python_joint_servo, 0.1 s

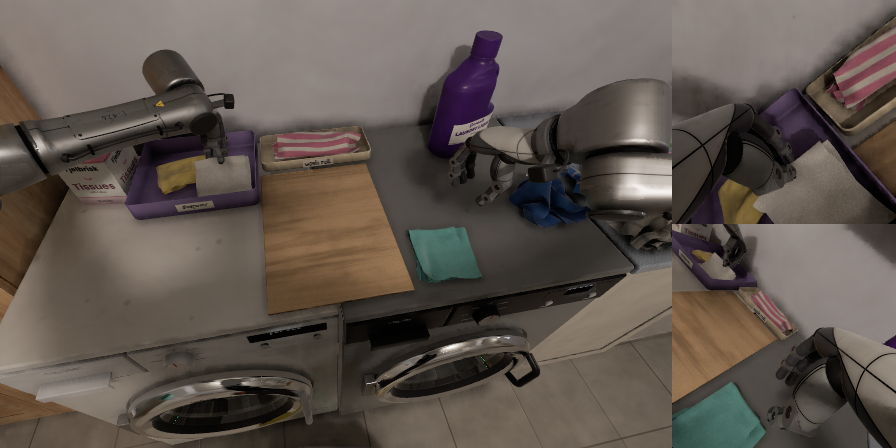R joints 71 87 -80 139 48 -44 59, 553 -235 163, 9 5 -100, 87 48 10, 36, tips 14 25 134, 25 77 135, 7 77 135, -11 78 131. L joints 67 53 -68 87 59 -69 61, 766 278 68, -17 -2 -99, -97 -15 17, 0, tips 18 -45 133, 25 -61 135, 6 -61 136, -11 -56 131. Torso joints 705. Base. Head 0 49. Camera 134 -1 551, 66 0 -76, 0 -100 0
right.servo_j([1.234, 1.521, -1.398, 2.431, 0.838, -0.774, 1.038])
right.gripper.move(0.036)
right.move_thumb(0.014, 0.025, 0.134)
right.move_index(0.025, 0.077, 0.135)
right.move_middle(0.007, 0.077, 0.135)
right.move_ring(-0.011, 0.078, 0.131)
left.servo_j([1.170, 0.929, -1.195, 1.527, 1.029, -1.206, 1.067])
left.gripper.move(0.000)
left.move_thumb(0.018, -0.045, 0.133)
left.move_index(0.025, -0.061, 0.135)
left.move_middle(0.006, -0.061, 0.136)
left.move_ring(-0.011, -0.056, 0.131)
torso.move(0.705)
base.move(0.000, 0.000, 0.000)
head.move(0.000, 0.851)

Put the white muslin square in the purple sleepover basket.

left.servo_j([1.163, 0.905, -1.200, 1.476, 0.978, -1.166, 1.069])
left.move_thumb(0.019, -0.062, 0.126)
left.move_index(0.023, -0.050, 0.131)
left.move_middle(0.006, -0.054, 0.133)
left.move_ring(-0.011, -0.055, 0.131)
base.move(0.000, 0.000, -0.001)
